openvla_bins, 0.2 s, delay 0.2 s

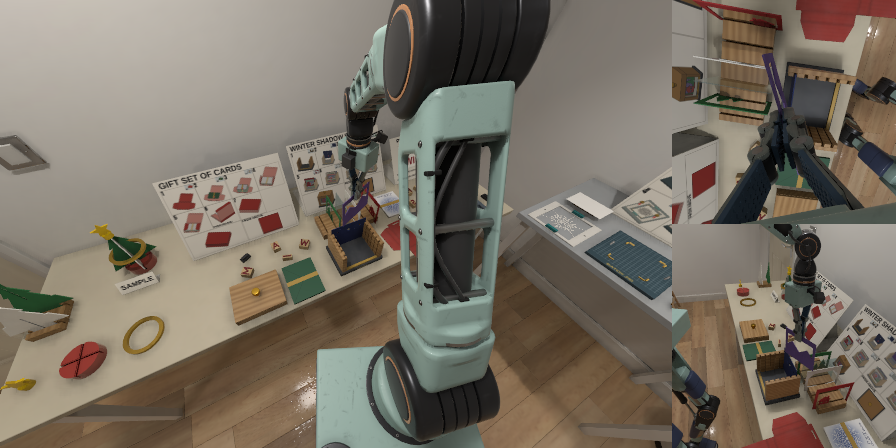R 65 -99 725, 4 62 79, 75 50 -43, 1. Base. Camera 737, 0 -65 -76

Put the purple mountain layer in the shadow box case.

125 136 121 129 145 148 0 128 128 128
